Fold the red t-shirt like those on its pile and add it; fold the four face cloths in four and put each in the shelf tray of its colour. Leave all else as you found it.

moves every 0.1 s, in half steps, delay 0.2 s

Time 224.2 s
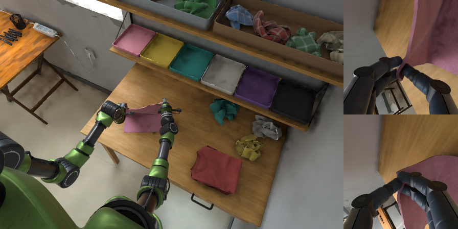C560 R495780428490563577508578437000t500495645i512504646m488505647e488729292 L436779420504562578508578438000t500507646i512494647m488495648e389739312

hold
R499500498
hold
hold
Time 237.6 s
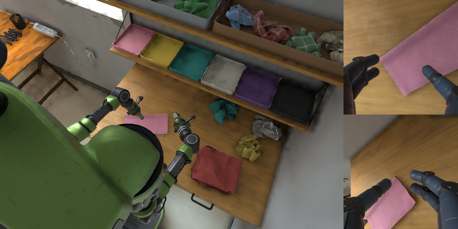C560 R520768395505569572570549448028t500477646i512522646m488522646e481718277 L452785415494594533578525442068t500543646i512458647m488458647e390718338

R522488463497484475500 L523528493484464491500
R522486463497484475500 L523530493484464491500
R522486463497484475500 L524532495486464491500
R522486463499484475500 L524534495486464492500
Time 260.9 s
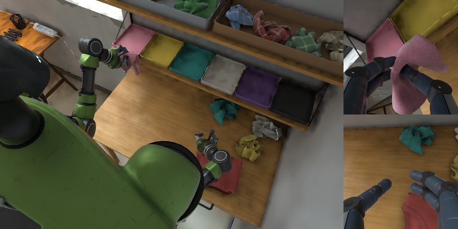C560 R551761367516567572596507473028t500477646i512522646m488522646e493717265 L448705450531557576545561435003t500506644i512487646m488484645e409713352

L498502494478474481500
L496502495478472483500
L494502496477470485500
L494502496477470485500
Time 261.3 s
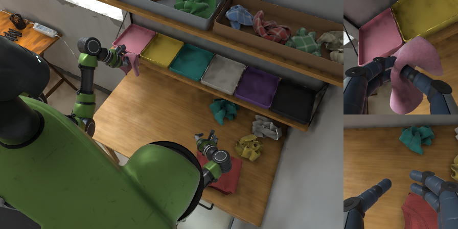C560 R551761367516567572596506473028t500477646i512522646m488522646e493717265 L447706450528564572561546435003t500506644i512487646m488484646e408713352

L494500496477470485500
L494502496477470485500
L494502496477470485500
L492502497477470485500
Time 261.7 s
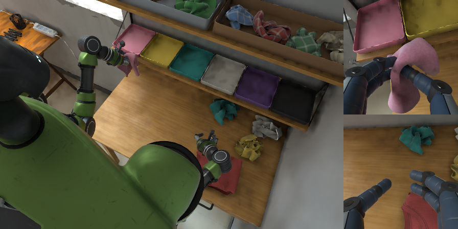C560 R551761367516567572596506473028t500477646i512522646m488522646e493717265 L446707449521571567575532442003t500506644i512487645m488484646e408712353

L493500498479470485500
L493500498479470485500
L492500501479468485500
L492498501477468485500
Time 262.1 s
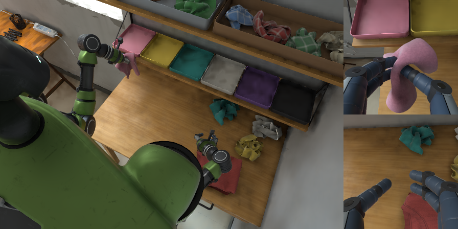C560 R551761367516567572596506473028t500477646i512522646m488522646e493717265 L445708449517578560587518453003t500506644i512488645m488484646e408712355

L492498501477470485500
L492498501477470485500
L492500501477470485500
L491500504478470487500
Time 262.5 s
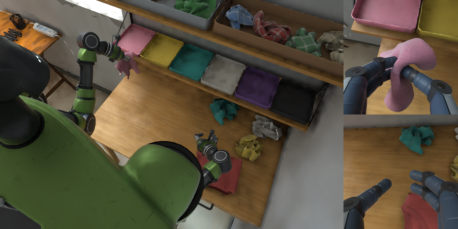C560 R551761367516567572596506473028t500477646i512522646m488522646e493717265 L444708449513584552595505468003t500506644i512488645m488484646e408711357

L491498504480470486500
L491496504480470486500
L493496503482468486500
L493496505483464489500
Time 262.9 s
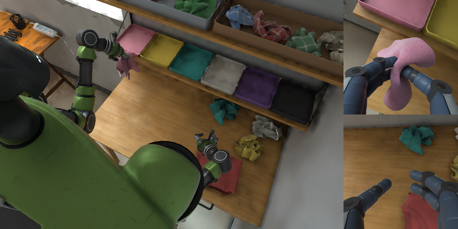C560 R551761367516567572596506473028t500477646i512522646m488522646e493717265 L442708450512590543599494485003t500506644i512488645m488484646e408710359

L493494505486462491500
L494492507486462492500
L493488509488462492500
L491486510489462494500
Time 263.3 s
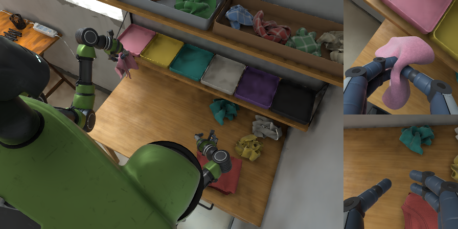C560 R551761367516567572596506473028t500477646i512522646m488522646e493717265 L441708451510593536599487507003t500506644i512488645m488484646e408709361

L492484512489462494500
L490482513488462492500
L491480514488464492500
L491476516488462492500
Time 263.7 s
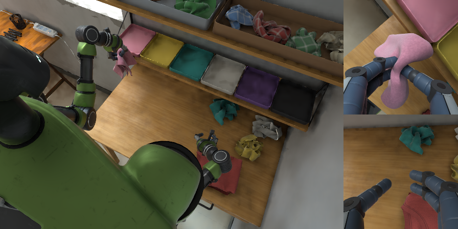C560 R551761367516567572596506473028t500477646i512522646m488522646e493717265 L440706453506595531594484530003t500506644i512488645m488484646e409708363

L491474516487462494500
L491474516486462492500
L490472519488462492500
L490472519488462492500
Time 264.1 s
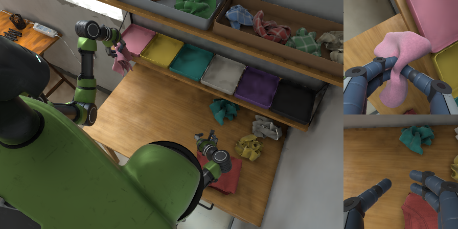C560 R551761367516567572596506473028t500477646i512522646m488522646e493717265 L438702456504597525585483551003t500506644i512488645m488484646e410706367

L490470519489462494500
L490470519487464494500
L489468521487464494500
L490466523488464492500
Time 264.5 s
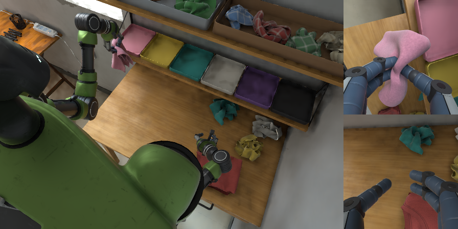C560 R551761367516567572596506473028t500477646i512522646m488522646e493717265 L437698459504598518571484569003t500506644i512488645m488484646e411703372

L490472519489468494500
L491476514492474495500
L494486507
hold
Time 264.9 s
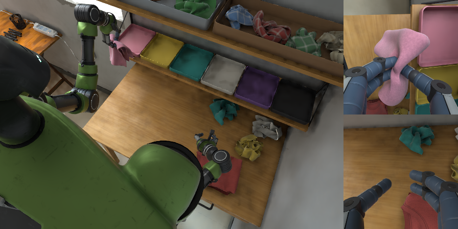C560 R551761367516567572596506473028t500477646i512522646m488522646e493717265 L435693463505599512555487583003t500506644i512488645m488484646e412699378

hold
hold
hold
hold
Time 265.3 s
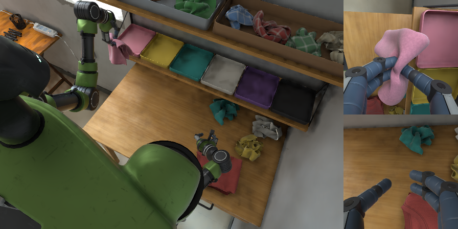C560 R551761367516567572596506473028t500477646i512522646m488522646e493717265 L434692464506599510551488585003t500506644i512488645m488484646e412697380

L500498496500498500500
hold
hold
hold
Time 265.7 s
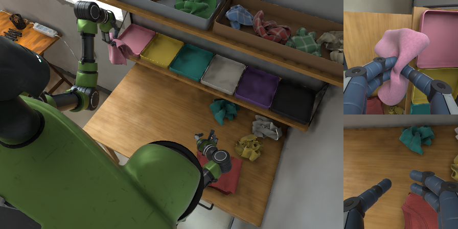C560 R551761367516567572596506473028t500477646i512522646m488522646e493717265 L434692464505599511551488585003t500506644i512488645m488484646e412697380

hold
hold
hold
hold
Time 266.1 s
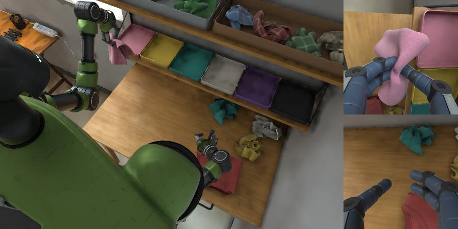C560 R551761367516567572596506473028t500477646i512522646m488522646e493717265 L435692464505599511551488585003t500506644i512488645m488484646e412697380

hold
hold
L502494506
L506490517502500499500
L510484532504498499500
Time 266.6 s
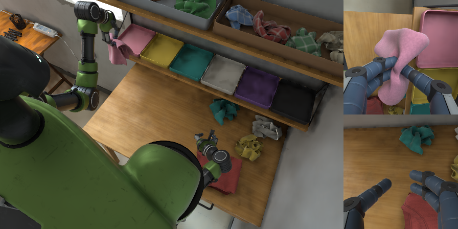C560 R551761367516567572596506473028t500477646i512522646m488522646e493717265 L435692464505599511551488585003t500506644i512488645m488484646e412697380

L512480542505498496500
L515478550505498496500
L518478551507498495500
L521482554
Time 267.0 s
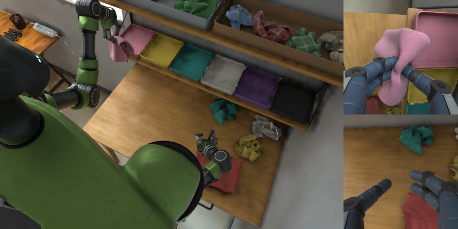C560 R551761367516567572596506473028t500477646i512522646m488522646e493717265 L436690469506599512550487585003t500506644i512488645m488484646e413694383

L525476559507496497500
L529472564503496497500
L532472561505498496500
L535470568497498499500
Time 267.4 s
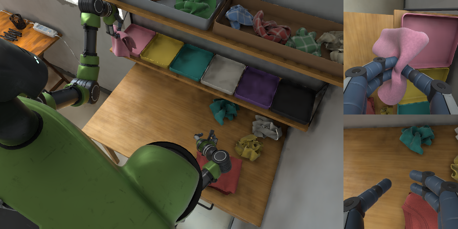C560 R550761366516567572596506473028t500477646i512522646m488522646e493718265 L438690477508598516549482585003t500506644i512488645m488484646e414692386

L538472577492500501500
L543474584484500504500
L507506506494500502500 B500500500
B500500501
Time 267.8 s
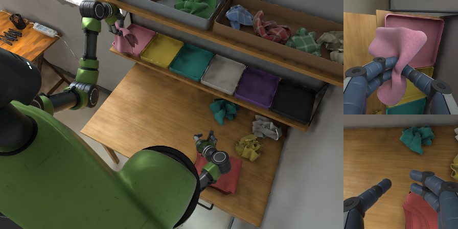C560 R549760365516567573596506473028t500477646i512522646m488522646e493718265 L441690483515594532546465581003t500506644i512488645m488484646e413694383

L504508494483500506500
hold
R502500499
hold
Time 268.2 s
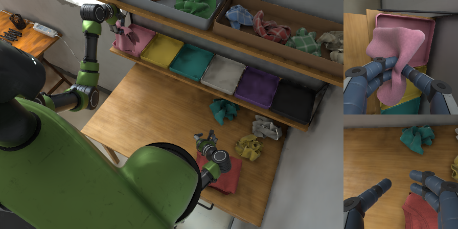C560 R550760366516567572596506473028t500477646i512522646m488522646e493717265 L442689485517591538545459579003t500507644i512488645m488484646e413696381

hold
L499502496491500504500
L496504491496500501500
L491506482503500497500
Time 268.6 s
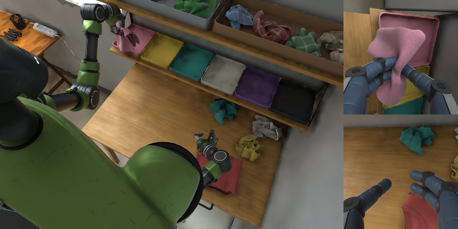C560 R550761366516567573596506473028t500477646i512522646m488522646e493717265 L442690483516593534546462580003t500507644i512488645m488484646e413696382

L487506471512500491500
L487502471518500486500
L492500479522500485500
L499500498524500484500
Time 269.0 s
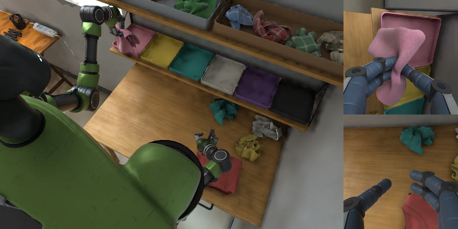C560 R551761367516567572596506473028t500477646i512522646m488522646e493717265 L441692482517592536546460580003t500507644i512488645m488484646e411698379

L508502514526500484500
L515504528527500485500
L521504537527498485500
L523506543525498486500
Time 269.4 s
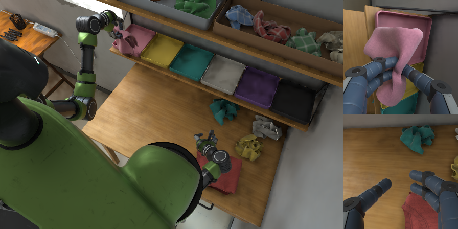C560 R550761366516567573596506473028t500477646i512522646m488522646e493717265 L440692481525584548542446573003t500507644i512488645m488485645e409704371

L524506544521500488500
L524506544518500491500
L524508546516500492500
L526510546514500492500
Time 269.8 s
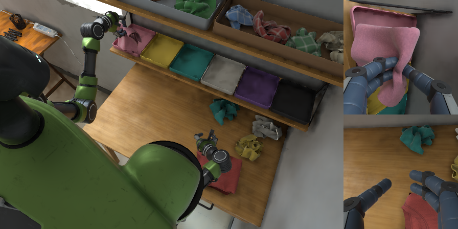C560 R550761367516567572596506473028t500477646i512522646m488522646e493717265 L444693489531574559537433565003t500507645i512488645m488485645e409705369

L526512546512500493500
L526510546511500496500
L526512546509498496500i500511496
L526512546
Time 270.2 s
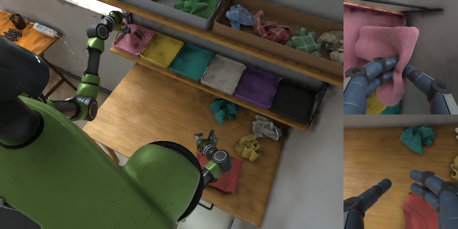C560 R550761367516567572596506473028t500477646i512522646m488522646e493717265 L449695497535568565534427559003t500507645i512488645m488485645e410703372

L525512544
L521512539504500499500
L519510531
L512506521
